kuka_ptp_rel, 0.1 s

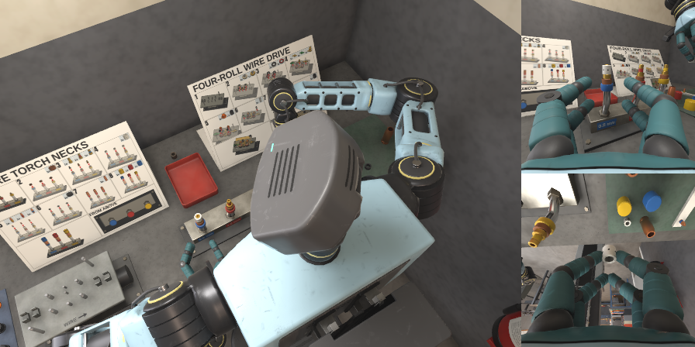R joints 69 48 -76 113 -79 104 -20, 331 -160 192, -44 2 -90, -5 -100 1, 13, tips 19 -13 131, 19 16 131, -19 6 130, -19 -6 130. L joints 29 55 -121 112 -101 -91 -141, 290 150 120, 90 -38 22, -39 -92 0, 42, tips 19 29 131, 19 -30 132, -19 -29 131, -19 29 131. Torso joints 780. Base. Camera -88 165 1079, 45 -23 -86, -49 -87 -2

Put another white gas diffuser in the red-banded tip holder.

R: PTP_REL {A1 2.55, A2 -4.54, A3 -2.52, A4 -2.51, A5 0.99, A6 -0.94, A7 0.33}
R: GRIP(0.1)
L: PTP_REL {A1 -0.09, A2 -0.20, A3 0.02, A4 -0.33, A5 0.03, A6 -0.10, A7 0.11}
L: GRIP(41.9)
SET_torso({t1 1.3})
